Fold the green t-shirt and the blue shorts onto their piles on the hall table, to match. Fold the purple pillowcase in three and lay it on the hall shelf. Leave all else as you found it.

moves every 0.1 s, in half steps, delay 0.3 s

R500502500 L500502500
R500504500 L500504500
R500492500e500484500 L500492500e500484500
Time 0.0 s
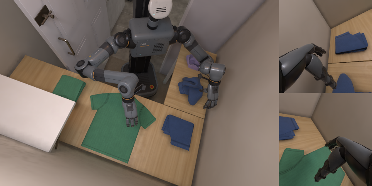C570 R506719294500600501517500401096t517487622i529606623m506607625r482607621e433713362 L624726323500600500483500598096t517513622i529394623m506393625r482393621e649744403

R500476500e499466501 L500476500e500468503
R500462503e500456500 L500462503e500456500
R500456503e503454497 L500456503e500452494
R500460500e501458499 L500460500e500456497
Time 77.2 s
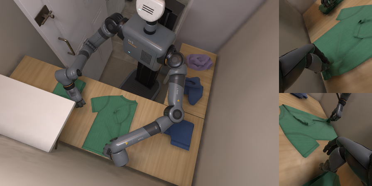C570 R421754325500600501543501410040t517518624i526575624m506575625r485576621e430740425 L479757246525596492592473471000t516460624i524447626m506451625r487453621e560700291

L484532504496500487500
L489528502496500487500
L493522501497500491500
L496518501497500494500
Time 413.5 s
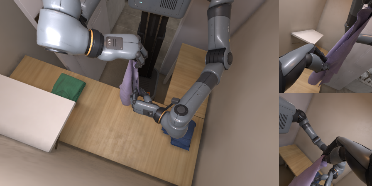C570 R505602316537592514593463501000t513545623i524551625m506554626r487547621e443628367 L510654306484546587598501517000t517460624i524447626m506450626r487452621e597637338

hold
hold
hold
hold
hold
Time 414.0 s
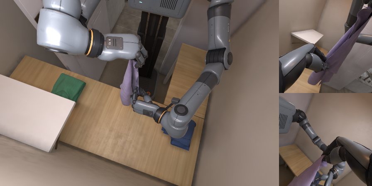C570 R505602316537592514593463501000t513545623i524551625m506554626r487547621e443628367 L511654307484546587598501517000t517459624i524448625m506450626r487452621e597637338

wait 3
R499506499499502499500 L501506499499500501500
R497506497499504499500 L503504497496498501500
R496508496500506500500 L504504496496496501500
R496508496500508500500 L507502493496494501500
R495506494500512500500 L507502490493492501500
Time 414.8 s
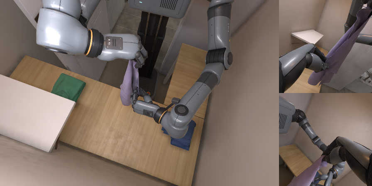C570 R505602315538592513593462500000t513545623i524551625m506554626r487547621e443628368 L511654306484547587598502517000t517459624i524448625m506450626r487452621e597637338

R493506490500514500500 L510500488492490500500
R492508488500514500500 L512498486490490501500e527494502
R490508487500516500500 L512496486489490502500
R489508486500518500500 L512496483489488502500
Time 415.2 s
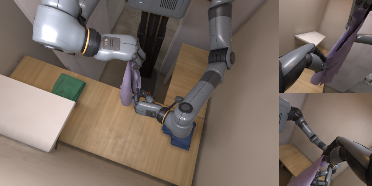C570 R504602314538592510592462492000t513545623i524551625m506554626r487547621e441629369 L512653304479551584597503522000t517459624i524448625m506450625r487452621e600637339

R489508486500520500500 L513496482487486501500
R489508486500522500500 L515494481487484501500
R488510484500524500500 L518490481486484500500
R488510481500524500500 L518488481486484500500
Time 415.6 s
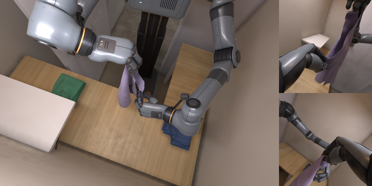C570 R501602310539592506591462481000t513545623i524551625m506554626r487547621e439630370 L515650300471557577595507530000t517459624i524448625m506450625r487452621e605636340

R488508481500524500500 L519490479486482500500
R486508480500526500500 L520488478484482498500
R485510478500526500500 L520484478483482499500
R485512481500526500500 L520482478482480498500m500509495
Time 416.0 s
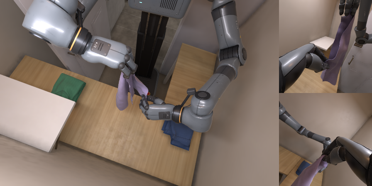C570 R499602306540592499586462465000t513545623i524552625m506554626r487547621e437631373 L518647296462565566590511541000t517459624i524448625m506450625r487452621e612635342

R485512481500528500500 L522482479483480497500
R485512478500530500500 L523480478483480497500
R485514478500530500500 L522480477483478497500
R485514478499528499500 L519478477483478494500
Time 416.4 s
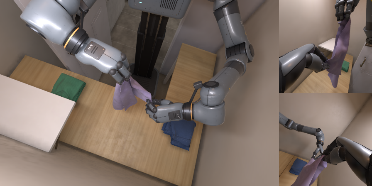C570 R495603301539592491577462448000t514545623i524552625m506554626r487547621e434632375 L522642290455574550584516552000t517459624i524448625m506450625r487452621e619633344

R485514478499528499500 L519476477483478494500
R484516477500528500500 L519474477483478494500e528474509
R484516477500528500500 L516476479483478494500e524474508
R487516477500530500500 L513476479483478494500e520476506
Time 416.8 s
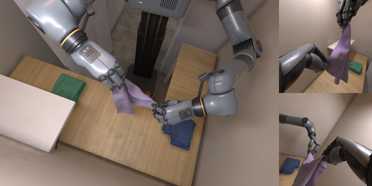C570 R492604296537591483563462432000t514545623i524552625m506553626r487547621e433633378 L527635284451581533575520563000t517459624i524448625m506451625r487452621e626630347

R489516477500528500500 L511476479485478492500
R489514477499528501500 L509476480485478492500
R491514476499528501500 L506478483485478492500
R492514477500526500500 L505478482486478491500
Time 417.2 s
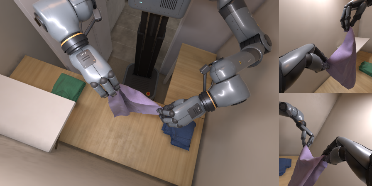C570 R488606290531591475545462419000t514545623i524552625m506553626r487547621e432634380 L531627278452587511563526573000t517459624i524448625m506451625r487452621e632623348

R492516480500524500500 L503478483487480493500
R493516481500524500500 L503480483487482493500
R493514481500524500500 L503482483489482491500
R496514481500522500500 L502484484489480491500
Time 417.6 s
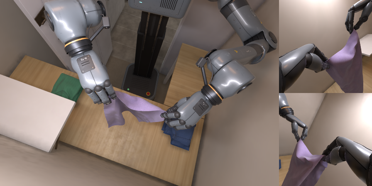C570 R486607285526591469530462412000t514545623i524552625m506553626r487547621e432634379 L532621274456590496553530579000t517459624i524448625m506451624r487452621e632620348

R496512481500520500500 L500486486490482493500
R495512483500520500500 L500488486490484493500
R495512486500518500500 L500490489492486491500
R495512489499516501500 L499490490493486493500
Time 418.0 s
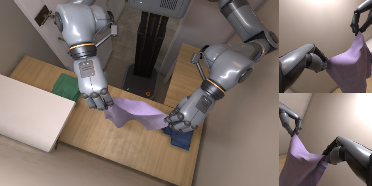C570 R484609280520592465512462408000t514545623i524552625m506553626r487547621e434634377 L533615269464591481543534584000t517459624i524448625m506451624r487452621e630618345

R496510490499514501500 L497494491495488494500
R498508489500512500500 L499496493496490496500
R499508490500510500500 L500498494494492497500
R500512492500508500500 L500502494496494496500
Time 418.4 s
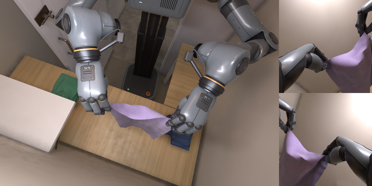C570 R483610277516591463502462408000t514545623i524552625m506553626r487547621e436634376 L533612267470592474536536586000t517459624i524448625m506452624r487452621e628616343

R500510494500506500500 L499504496497496497500
L500504497499496499500
R500508500500502500500 L500506500
hold
